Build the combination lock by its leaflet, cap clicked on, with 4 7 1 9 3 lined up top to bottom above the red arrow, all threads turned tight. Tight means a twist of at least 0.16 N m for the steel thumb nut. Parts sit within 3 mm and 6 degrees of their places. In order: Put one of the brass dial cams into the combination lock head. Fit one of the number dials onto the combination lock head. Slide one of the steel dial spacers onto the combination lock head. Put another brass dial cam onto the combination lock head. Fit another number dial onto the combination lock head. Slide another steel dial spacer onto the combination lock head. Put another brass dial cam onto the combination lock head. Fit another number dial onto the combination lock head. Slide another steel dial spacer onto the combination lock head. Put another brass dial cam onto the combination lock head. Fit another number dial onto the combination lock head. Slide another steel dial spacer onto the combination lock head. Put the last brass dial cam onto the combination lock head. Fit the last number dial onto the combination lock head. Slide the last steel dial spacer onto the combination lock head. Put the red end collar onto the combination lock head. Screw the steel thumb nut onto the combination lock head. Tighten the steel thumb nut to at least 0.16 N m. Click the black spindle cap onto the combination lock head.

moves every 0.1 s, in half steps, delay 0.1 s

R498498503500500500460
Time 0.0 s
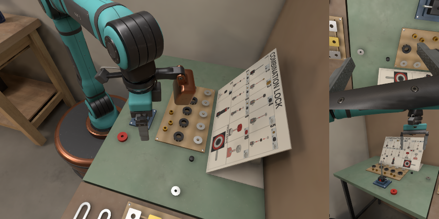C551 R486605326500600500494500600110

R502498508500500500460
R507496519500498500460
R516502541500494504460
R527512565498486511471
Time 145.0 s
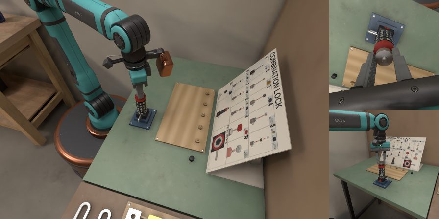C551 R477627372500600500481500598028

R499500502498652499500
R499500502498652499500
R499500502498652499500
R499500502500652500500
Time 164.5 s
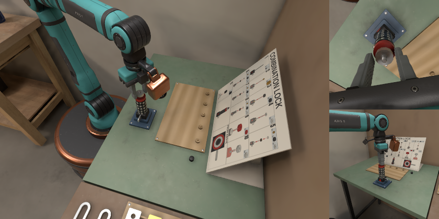C551 R477628372500600500570500572036

R500498500500352500500
R500498500500352500500
R498498499501352498500
R497498501501352498500
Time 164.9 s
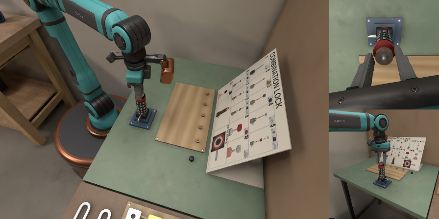C551 R477628372500600500497500600036

R497498501500352500500
R497498501500352500500
R497498501500352500500
R497498501502356501500
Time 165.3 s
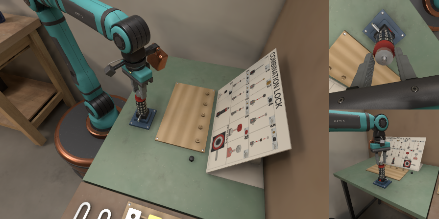C551 R477628372500600500426500567036

R497498501500376500500
R498498499500402500500
R498498499500440500500
hold
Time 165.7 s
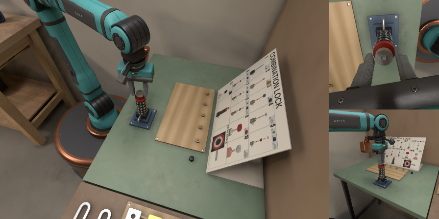C551 R477628372500600500400500508036

hold
R499498502500496500484
hold
R499498502500500500500
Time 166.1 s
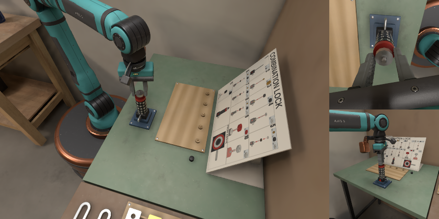C551 R477628372500600500400500499029

hold
R497498501500504500500
R497498501500524500500
R497498501500552500500
R497498501500590500500
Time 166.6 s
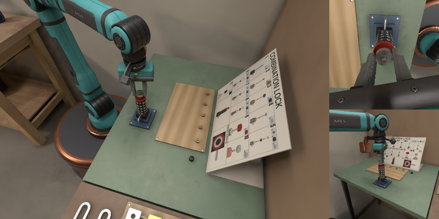C551 R477628372500600500400500505028

R497498501500618500500
R499498502500636500500
R499498502500644500500
R499500502500648500500
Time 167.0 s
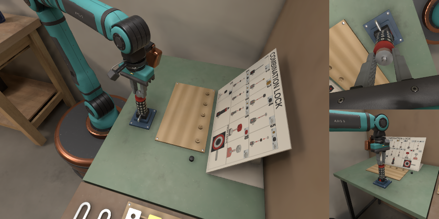C551 R477628372500600500421500562028

R497500501500648500500
R497500501498648499500
R497500501498648499500
R497500501498648499500
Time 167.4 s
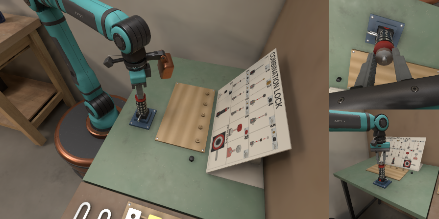C551 R477628372500600500489500599028

R498500499500648500500
R498500499500648500500
R498500499500648500500
R498500499498650499500
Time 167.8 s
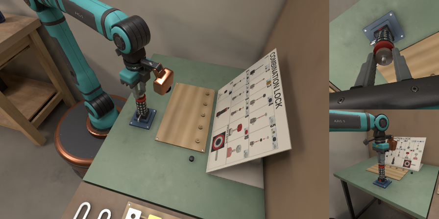C551 R477628372500600500564500577028

R498500499498650499500
R498500499499650502500
R498500499499648502500
R498500499499648502500
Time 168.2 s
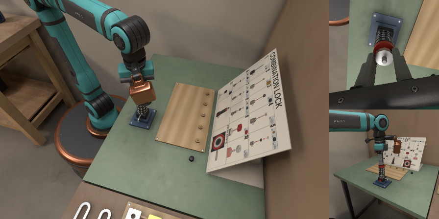C551 R477628372500600500600500506028

R498500499499648502500
R497500501500648500500
R497500501500648500500
R497500501500648500500
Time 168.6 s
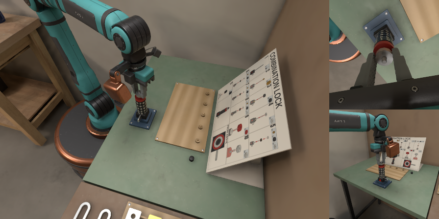C551 R477628372500600500574500433028

R498500499499648502500
R498500499499648502500
R498500499500644500500
R497500501500624500500
